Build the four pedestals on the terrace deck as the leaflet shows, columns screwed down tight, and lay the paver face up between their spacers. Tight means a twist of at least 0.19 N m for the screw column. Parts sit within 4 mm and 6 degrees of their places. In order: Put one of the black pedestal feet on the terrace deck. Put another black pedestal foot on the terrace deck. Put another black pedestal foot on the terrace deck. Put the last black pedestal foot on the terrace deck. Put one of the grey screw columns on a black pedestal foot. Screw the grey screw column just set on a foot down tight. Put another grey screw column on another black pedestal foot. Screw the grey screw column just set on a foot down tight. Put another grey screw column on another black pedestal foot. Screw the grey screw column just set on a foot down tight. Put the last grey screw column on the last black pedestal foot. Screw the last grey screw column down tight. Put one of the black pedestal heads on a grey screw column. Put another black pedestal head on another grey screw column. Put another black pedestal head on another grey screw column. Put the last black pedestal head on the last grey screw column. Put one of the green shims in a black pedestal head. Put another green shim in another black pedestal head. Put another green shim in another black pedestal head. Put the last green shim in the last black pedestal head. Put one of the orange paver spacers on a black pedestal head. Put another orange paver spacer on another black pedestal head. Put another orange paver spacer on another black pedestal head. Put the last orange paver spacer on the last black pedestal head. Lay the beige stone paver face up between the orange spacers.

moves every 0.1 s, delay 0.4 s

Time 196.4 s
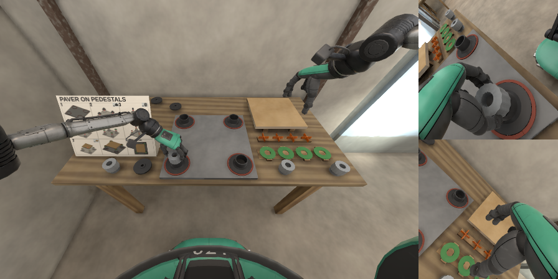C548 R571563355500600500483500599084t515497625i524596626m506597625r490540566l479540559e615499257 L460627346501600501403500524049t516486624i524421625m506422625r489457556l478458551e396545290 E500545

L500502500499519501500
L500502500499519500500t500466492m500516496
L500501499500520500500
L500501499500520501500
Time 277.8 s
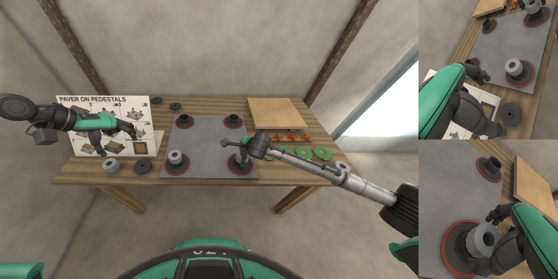C548 R536625344501600500513500599077t515501624i524593625m506593625r490540566l479539559e603570270 L424586329500600500429500429083t515502624i523404626m506404625r490460566l479461559e369531238 E500545

R500499501501469501500
R500499500500469501500
R501499501500469500500
R501500501500468500500
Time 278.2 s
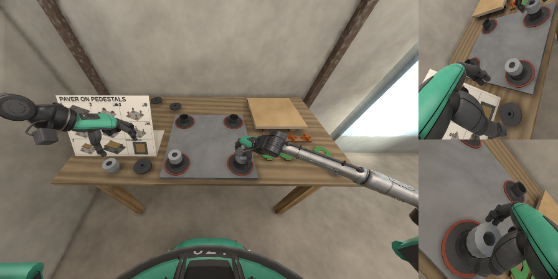C548 R536625344500600499466501594077t515501624i524593625m506593625r490540566l479539559e609563267 L424586329500600500429500429083t515502624i523404626m506404625r490460566l479461559e369531238 E500545

R500500500500468501500
R500499500500469501500
R500499500500469500500
R499500500500468500500
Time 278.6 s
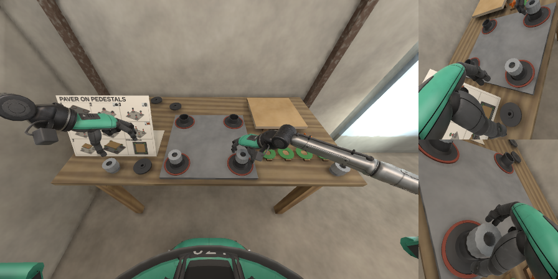C548 R536625344501600500428500569077t515501624i524593625m506593625r490540566l479539559e611559269 L424586329500600500429500429083t515502624i523404626m506404625r490460566l479461559e369531238 E500545

R499500500499468500500e484503519
R500500500500468500500
R500500500500468500500
R500499500500469500500
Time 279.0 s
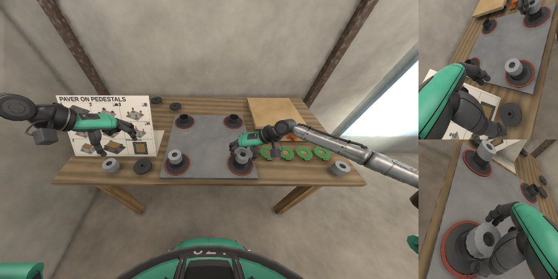C548 R536625344500600500405500530077t515501624i524593625m506593625r490540566l479539559e608559273 L424586329500600500429500429083t515502624i523404626m506404625r490460566l479461559e369531238 E500545

R500499500500469500500
R500500500500469499500
R500500501500468499500
R500500501500468499500e474494520
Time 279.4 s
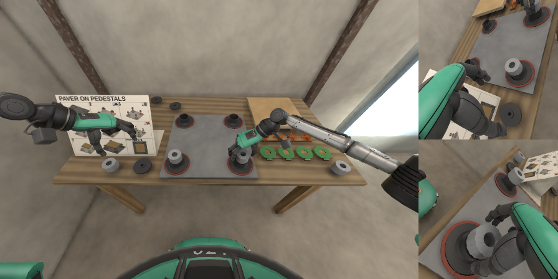C548 R536625344500600500401500483077t515501624i524593625m506593625r490540566l479539559e601560281 L424585328500600500429500429083t515502624i523404626m506404625r490460566l479461559e369531238 E500545

R500499500500469499500
R500499500500472499500
R500500500500476500500
R501500500500483500500
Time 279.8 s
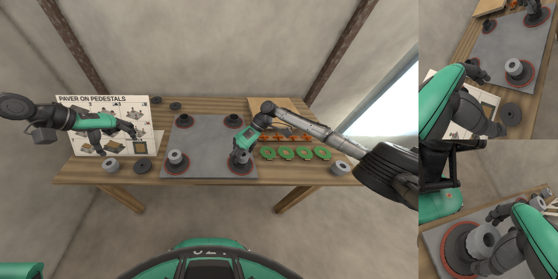C548 R536625344499600500420500440077t515501624i524593625m506593625r490540566l479539559e590560290 L424585329500600500429500429083t515502624i523404626m506404625r490460566l479461559e369531238 E500545

R501500500500489499500
R500500500500494499500
R500500500
hold
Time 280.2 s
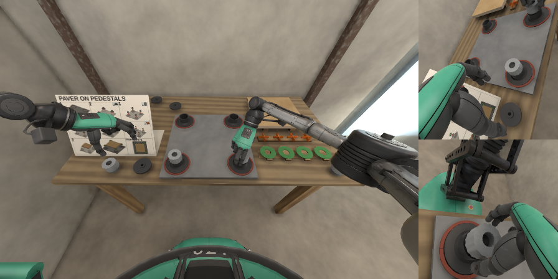C548 R536624344499600500451500413077t515501624i524593625m506593625r490540566l479539559e581558296 L424585328500600500429500429083t515502624i523404626m506404625r490460566l479461559e369531238 E500545

hold
hold
hold
R500500499
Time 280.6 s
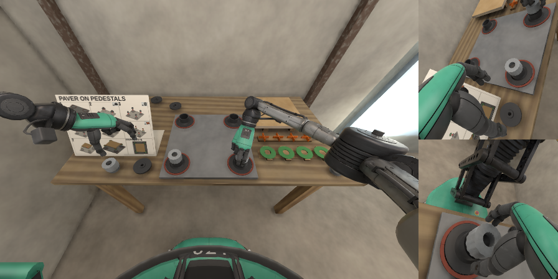C548 R536624344500600500461500408077t515501624i524593625m506593625r490540566l479539559e579558297 L424585328500600500429500429083t515502624i523404626m506404625r490460566l479461559e369531238 E500545

hold
hold
R500500500
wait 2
Rt500505500i500495500m501495500
hold
Rt500505500i500495500m500495500
Rt500504500i500495500m500495500
Rt500504500i500495500m500495500
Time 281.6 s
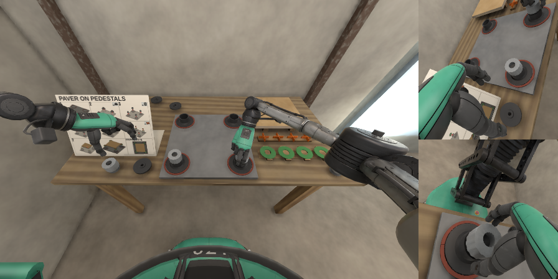C548 R536625344500600500460500408077t515501624i524593625m506593625r490540566l479539559e579558297 L424585328500600500429500429083t515502624i523404626m506404625r490460566l479461559e369531238 E500545

Rt500504500i500495500m500495500
Rt500504500i500495500m500495500
Rt500504500i500495500m500495500
Rt500504500i500495500m500495500
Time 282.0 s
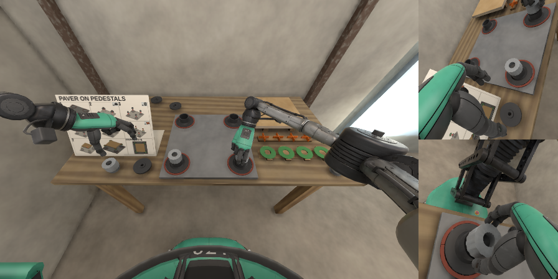C548 R536625344500600500460500408065t515507624i524586625m506587625r490540566l479539559e579558297 L424585328500600500429500429083t515502624i523404626m506404625r490460566l479461559e369531238 E500545

Rt499500500i500499500m500499500
Rt500512499i500495500m500495499r500500499l500500499
Rt501525496i499489498m500489497r500500497l500500497
Rt503534492i499484497m499484495
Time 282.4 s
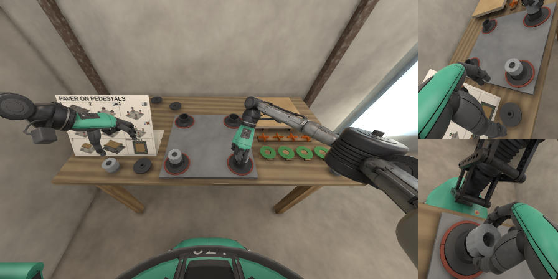C548 R536625344500600500460500408054t515511624i524580625m506580625r490540566l479539559e579558297 L424585328500600500429500429083t515502624i523404626m506404625r490460566l479461559e369531238 E500545

Rr500500497
Rt503534492i498482497m499482496r500500497l501501498
Rl501501498
Rr500500497l501501498
Rm500483495l500500498
Rr500501497l500500498
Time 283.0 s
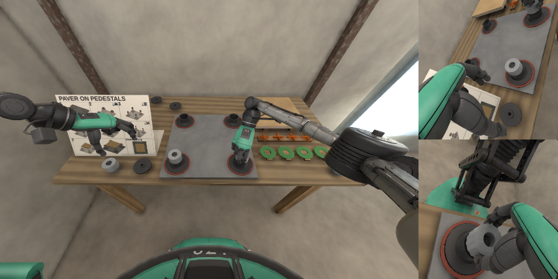C548 R536625344500600500460500408050t515514624i524578625m506579625r490540563l479539556e579558297 L424585328500600500429500429083t515502624i523404626m506404625r490460566l479461559e369531238 E500545

R500500500500502500500
R500501500500504500500r500501498l500501498
R500501500500508500500
R499502500500512500500r499501499
R499502500500515500500
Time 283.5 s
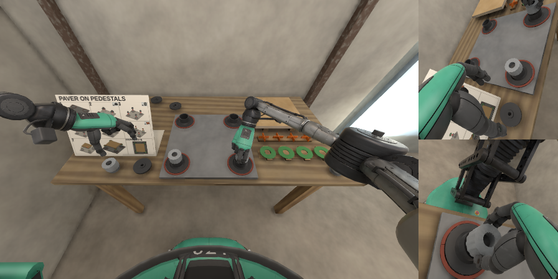C548 R536625344500600500460500408050t515513624i524578625m506579625r490540559l479540553e579558297 L424585328500600500429500429083t515502624i523404626m506404625r490460566l479461559e369531238 E500545

R500502500500517500500e514501493
R500502500500519500500r500501499
R500502500500520500500
R500502500500520501500
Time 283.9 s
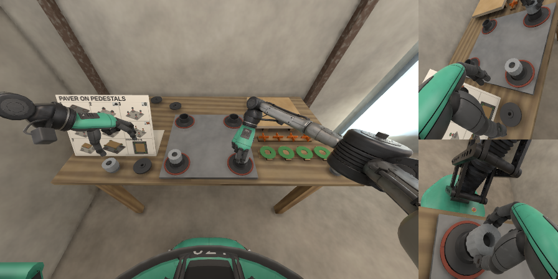C548 R536625344500600500451500413050t516513624i524578625m506578625r490541557l479541551e581559296 L424585329500600500429501429083t515502624i523404626m506404625r490460566l479461559e369531238 E500545

R500502500500520501500
R500502500500520500500
R501502500500520500500
R501502500500520500500
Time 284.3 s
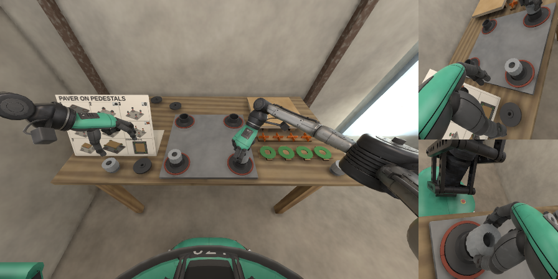C548 R536625344501600500430500429050t516513625i524577625m506578625r490542556l479541551e587559293 L424585328500600500429501429083t515502624i523404626m506404625r490460566l479461559e369531238 E500545

R501502500500520500500e515499488
R501502500500519500500
R501502500500519501500
R501502499500520501500
